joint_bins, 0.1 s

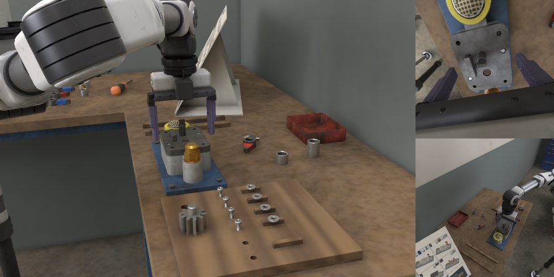R joints 73 108 -76 139 -68 86 -22, 541 4 79, 0 0 -100, 100 -1 0, 102. Torso joints 480. Base. Camera 400 -822 383, 21 91 -36, 97 -24 -3

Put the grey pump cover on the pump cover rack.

128 128 127 128 127 127 128 238 128 128 128 128
